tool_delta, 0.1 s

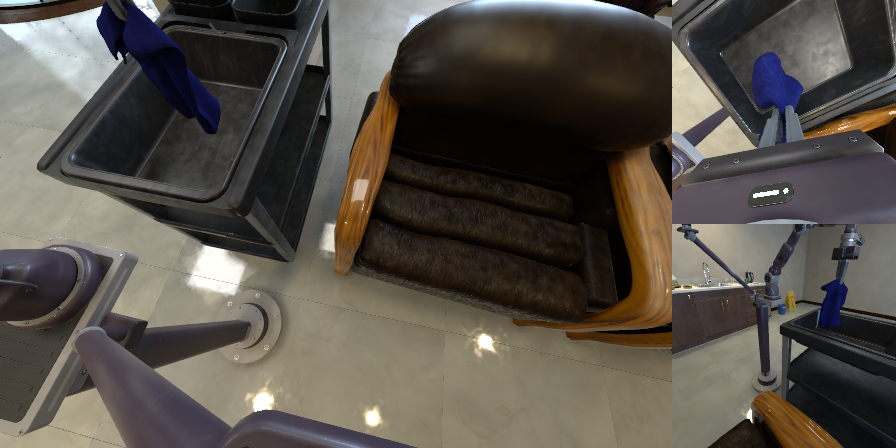R -372 230 498, 0 100 0, 45 0 89, 9. Camera 1360, 0 93 36, 100 0 0

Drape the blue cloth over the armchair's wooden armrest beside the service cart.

R500500500500500500496
